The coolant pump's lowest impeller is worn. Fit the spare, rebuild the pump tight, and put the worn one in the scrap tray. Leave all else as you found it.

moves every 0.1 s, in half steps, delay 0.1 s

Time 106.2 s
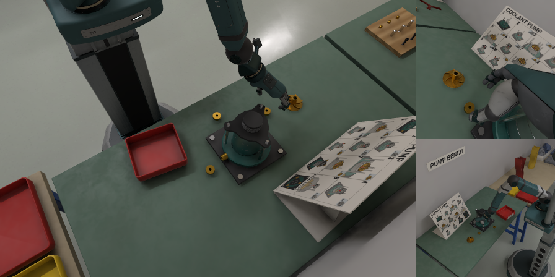C563 R553684379513598517581499442069t515505624i524589625m506589625e482556399

R472412449491498505500
R466424438492500507500
R458440428490500508500
R452454424488498509500
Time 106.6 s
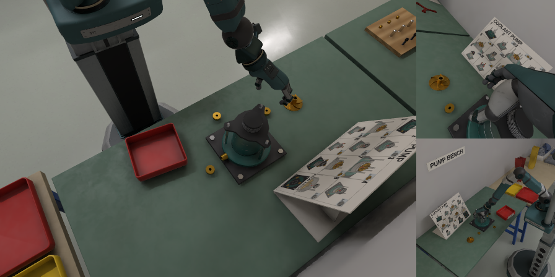C563 R547665369509599511582499443069t515505624i524589625m506589625e470542398

R455470425488498509500
R461482431490500508500
R464498439492500507500
R467512448494500507500
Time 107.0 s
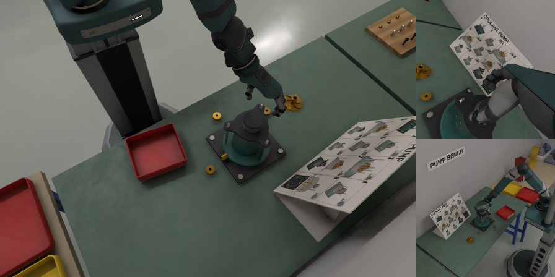C563 R538658353503600503582499443069t515505624i524589625m506589625e462538394

R479532467
R489546487499500503500
R495542498
R497530499
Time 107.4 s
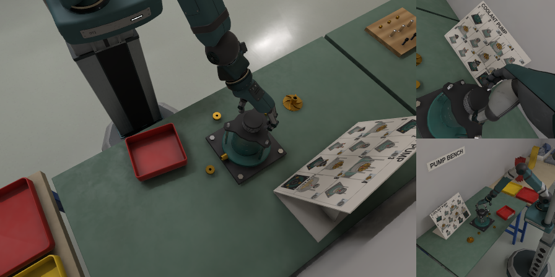C563 R533664346500600500582500443069t515505624i524589625m506589625e463541389

R499514498
hold
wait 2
Rt500505500i500495500m500495500
hold
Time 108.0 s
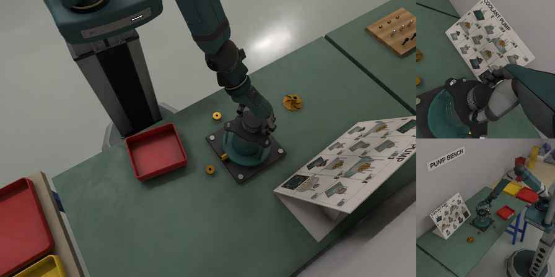C563 R533668346500600500582501443069t515505624i524589625m506589625e465543388

Ri500495500m500495500
R498502501t500504500i500495500m500495500
Rt500504500i500495500m500495500
R500500500t500504500i500495500m500495500
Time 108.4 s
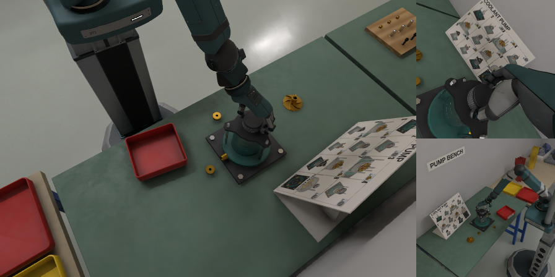C563 R533668346500600500582500443059t515510624i524583625m506583625e465543388

Rt500504500i500495500m500496500
Rt500499500i500495500m500496500
Rt500501500i499500500m500500501
Rt501513499i499495499m500496499
Rt502526496i499490499m500491498
